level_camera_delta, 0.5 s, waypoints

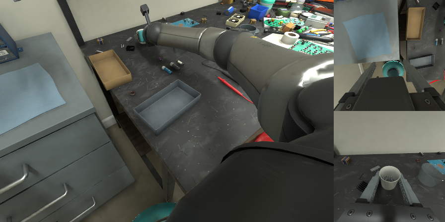R -110 333 704, -35 42 84, 92 0 38, 49. L -285 73 276, 0 100 0, 80 0 59, 80. Camera 375, 0 78 62, 100 0 0

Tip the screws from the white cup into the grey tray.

R511465462499491500494 L500500500
